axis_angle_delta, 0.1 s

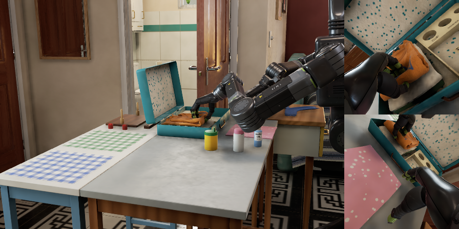R 364 -208 66, 4 2 -100, 93 35 5, 96, tips 15 -12 123, 21 106 124, 4 106 125, -12 106 122, -28 105 102. L 554 -31 64, 20 -1 -98, -98 7 -20, 23, tips 16 -30 123, 21 -67 125, 4 -69 125, -12 -66 122, -28 -68 110. Base. Camera 92 1587 460, 34 -91 -22, -94 -35 -2

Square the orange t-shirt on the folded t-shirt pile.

right position: 0.0 0.0 0.0; rotation: 0.36 0.22 -0.91 0.1; thumb: 0.0 0.0 0.1; index: 0.0 0.0 0.0; middle: 0.0 0.0 0.0; ring: 0.0 0.0 0.0; little: 0.0 0.0 0.0
left position: 0.3 0.0 0.0; rotation: -0.06 0.98 -0.20 0.1; gripper: 1.4; thumb: 0.1 -0.5 -0.2; index: 0.0 0.5 -0.1; middle: 0.0 0.1 0.0; ring: 0.0 0.2 0.0; little: 0.0 0.2 0.0
base: 0.0 0.0 0.0
